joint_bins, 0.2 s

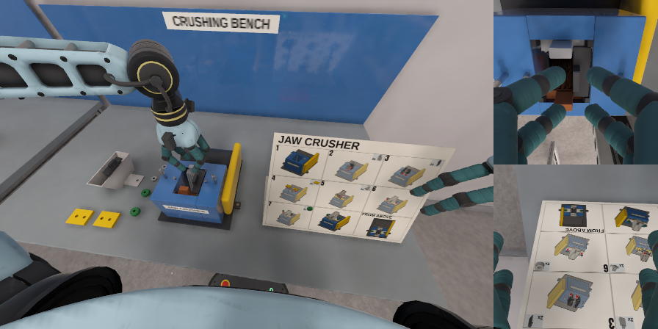R joints 89 100 -56 131 113 -114 -53, 284 -369 271, 0 0 -100, 0 100 0, 112, tips 19 -66 131, 19 66 131, -19 66 131, -19 -66 131. L joints -44 131 57 122 -61 81 -31, 375 173 212, -4 0 -100, -4 -100 0, 16, tips 19 16 131, 19 -16 131, -19 -16 131, -19 16 131. Torso joints 634. Camera 126 6 546, 60 5 -79, 9 -100 0

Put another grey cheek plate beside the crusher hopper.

128 128 128 128 128 128 128 255 128 128 128 128 128 128 128 128 128 128 128 128 124 131 128 121 139 134 122 38 128 128 128 128 128 128 128 128 128 128 128 128 128
